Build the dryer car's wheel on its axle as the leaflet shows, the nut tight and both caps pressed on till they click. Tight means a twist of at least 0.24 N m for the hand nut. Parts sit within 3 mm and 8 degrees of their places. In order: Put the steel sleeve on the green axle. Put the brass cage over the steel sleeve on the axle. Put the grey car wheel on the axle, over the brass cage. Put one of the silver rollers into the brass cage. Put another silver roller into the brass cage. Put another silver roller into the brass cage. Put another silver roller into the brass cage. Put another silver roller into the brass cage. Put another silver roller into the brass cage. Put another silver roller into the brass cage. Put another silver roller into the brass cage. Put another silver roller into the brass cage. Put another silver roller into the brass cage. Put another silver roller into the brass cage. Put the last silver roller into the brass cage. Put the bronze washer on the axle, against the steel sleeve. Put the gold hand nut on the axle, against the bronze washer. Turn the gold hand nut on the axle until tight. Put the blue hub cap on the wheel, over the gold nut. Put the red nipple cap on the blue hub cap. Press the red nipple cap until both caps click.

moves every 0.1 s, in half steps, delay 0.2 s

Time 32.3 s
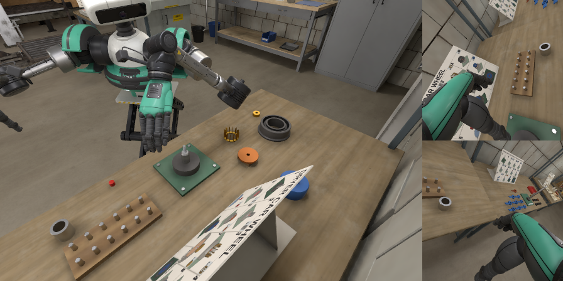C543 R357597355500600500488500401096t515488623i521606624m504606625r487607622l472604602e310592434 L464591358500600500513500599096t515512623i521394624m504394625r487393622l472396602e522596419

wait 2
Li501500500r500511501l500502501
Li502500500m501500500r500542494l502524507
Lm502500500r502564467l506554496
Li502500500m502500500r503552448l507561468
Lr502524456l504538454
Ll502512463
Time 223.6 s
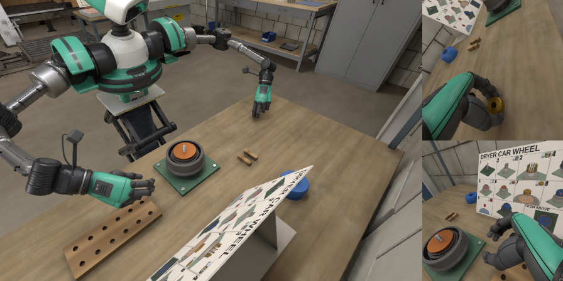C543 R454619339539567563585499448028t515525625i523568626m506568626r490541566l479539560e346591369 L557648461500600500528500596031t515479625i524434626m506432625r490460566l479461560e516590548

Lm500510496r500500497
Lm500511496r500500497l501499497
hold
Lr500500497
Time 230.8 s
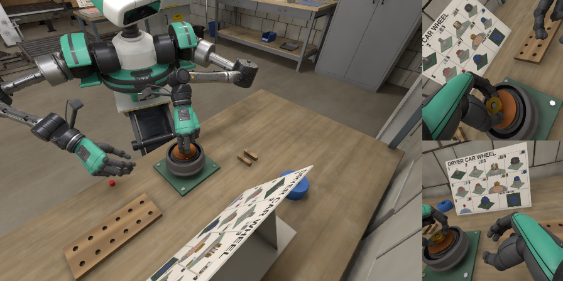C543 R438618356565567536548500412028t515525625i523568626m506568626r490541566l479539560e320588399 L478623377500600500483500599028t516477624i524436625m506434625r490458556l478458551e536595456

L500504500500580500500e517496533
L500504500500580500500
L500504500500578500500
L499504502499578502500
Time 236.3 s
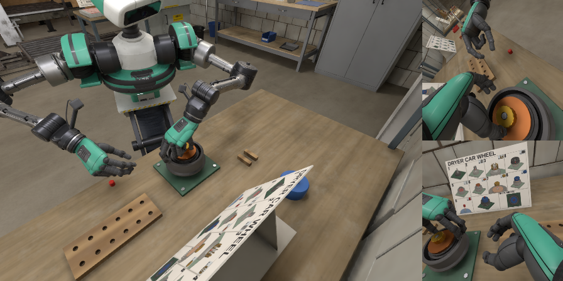C543 R439618356565567536548500412028t515525625i523568626m506568626r490541566l479539560e320588399 L473624368500600500576500565071t508500623i524414626m506414625r490460566l479461560e534596452

L473494494500478500500t505491501
L475496507500476500500t508492501
L479498519500476500500t512495501
L489502528500476500500t513501501e515494519
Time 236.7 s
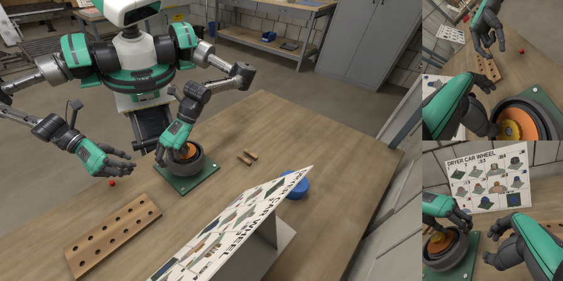C543 R439619355565567536548500412028t515525625i523568626m506568626r490541566l479539560e320588399 L469623366500600500566500576057t506486623i524414626m506414625r490460566l479461560e533595450

L503504530500476500500t513507501
L519504527500476500500t509511501
L529504520500476500500t504512501
L534502511500476500500t499512500
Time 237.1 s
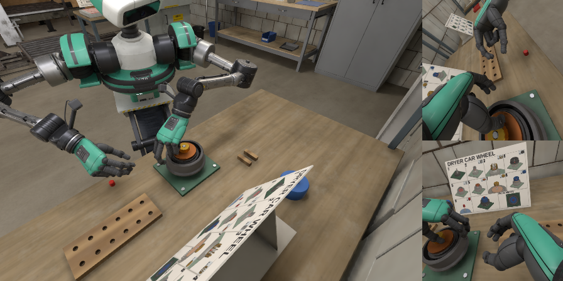C543 R438618356565567536548500412028t515525625i523568626m506568626r490541566l479539560e320588399 L469623372500600500553500585059t522488624i524414626m506414625r490460566l479461560e535594454

L535500501500476500500t496508500
L536500492500476500500
L532502485500478500500t493502500
L526502479500478500500t492498500
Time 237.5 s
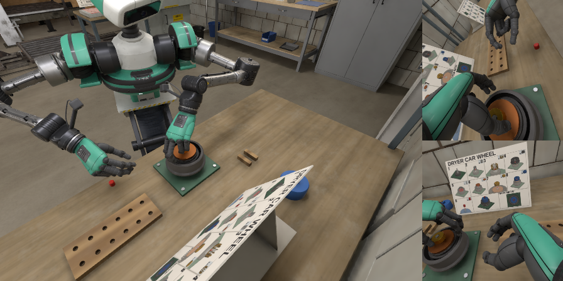C543 R438618356565567536548500412028t515525625i523568626m506568626r490541566l479539560e320588399 L476624372500600500539500592071t522499624i524414626m506414625r490460566l479461560e538594458

L517500474500478500500t492495500
L510498469500478500500t493491500
L499498468500478500500t496489500
L490498472498478499500t500488500
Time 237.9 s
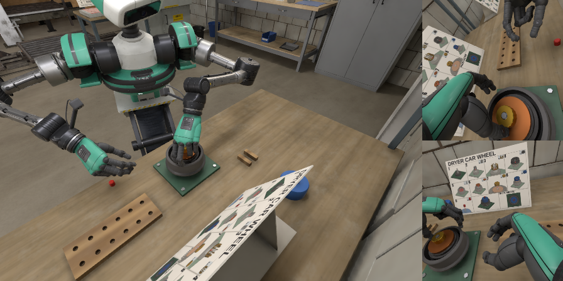C543 R439618356565567536548500412028t515525625i523568626m506568626r490541566l479539560e320588399 L480624367500600500522500597072t510501624i524414626m506414625r490460566l479461560e537594457

L479496479498478499500t504489500
L473496492500478500500t507491501
L471498506500476500500t510495501
L476502518501476498500t511500501e493494489
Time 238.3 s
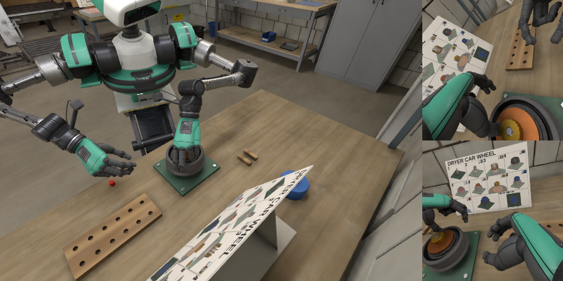C543 R439618355565567536548500412028t515525625i523568626m506568626r490541566l479539560e320588399 L478623363500600500509500600059t507488623i524414626m506414625r490460566l479461560e534593452

L483504528501476498500t511506501
L494506534500478500500t508511501
L504506535500478500500t504515501
L518504531500476500500t499516501
